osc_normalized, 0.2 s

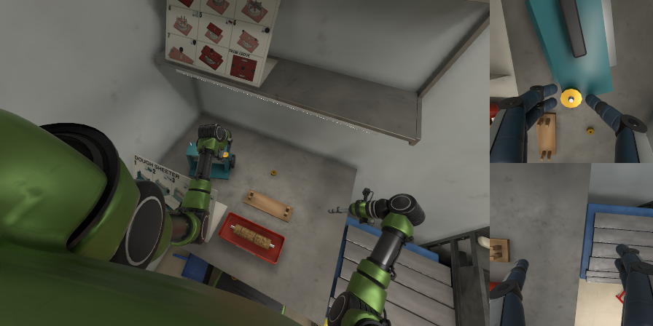R 518 -240 1029, 17 0 -98, 17 -98 3, 126, tips 0 -75 146, 12 74 147, -12 74 147. L 570 368 1022, 0 0 -100, 100 -4 0, 42, tips 0 30 145, 12 -29 146, -12 -29 146. Base. Head 26 57. Camera 97 31 1834, 49 24 -84, 44 -90 0

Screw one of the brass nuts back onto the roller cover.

[0.000, 0.000, 0.000, 0.000, 0.000, 0.000, -1.00, 0.000, 0.000, 0.000, 0.000, 0.000, 0.000, 0.000, 0.000, 0.000, 0.001, 0.003, 0.000, -0.004, 0.006, 0.069, 0.34, 0.000, 0.000, 0.000, 0.000, 0.000, 0.000, 0.000, 0.000, 0.000, 0.000, 0.000, 0.000, 0.000, 0.000]
